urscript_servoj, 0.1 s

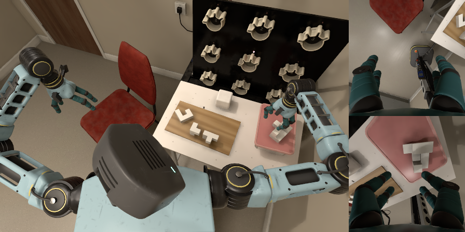R joints 72 92 -77 95 -86 86 -30, 386 -513 193, -3 6 -100, -85 -53 -1, 59, tips 19 -39 131, 19 37 131, -19 36 131, -19 -36 131. L joints 110 66 -78 109 109 -115 138, 399 290 411, 0 0 -100, 0 -100 0, 112, tips 19 66 131, 19 -66 131, -19 -66 131, -19 66 131. Torso joints 712. Base. Camera -26 -112 1020, 49 5 -87, -4 -100 -8
servoj([1.2527, 1.6124, -1.3426, 1.6536, -1.5018, 1.5088, -0.5249]) # right
rq_move(119) # right
set_thumb([0.019, -0.039, 0.131]) # right
set_index([0.019, 0.037, 0.131]) # right
set_middle([-0.019, 0.036, 0.131]) # right
set_ring([-0.019, -0.036, 0.131]) # right
servoj([1.9258, 1.1491, -1.3666, 1.8995, 1.9061, -2.0132, 2.4134]) # left
rq_move(0) # left
set_thumb([0.019, 0.066, 0.131]) # left
set_index([0.019, -0.066, 0.131]) # left
set_middle([-0.019, -0.066, 0.131]) # left
set_ring([-0.019, 0.066, 0.131]) # left
set_torso([0.712])
set_base([0.000, 0.000, 0.0000])

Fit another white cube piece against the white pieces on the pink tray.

servoj([1.2461, 1.5638, -1.3177, 1.8211, -1.5253, 1.5052, -0.1599]) # right
rq_move(104) # right
set_thumb([0.019, -0.041, 0.131]) # right
set_index([0.019, 0.041, 0.131]) # right
set_middle([-0.019, 0.041, 0.131]) # right
set_ring([-0.019, -0.041, 0.131]) # right
set_base([0.000, 0.000, 0.0002])
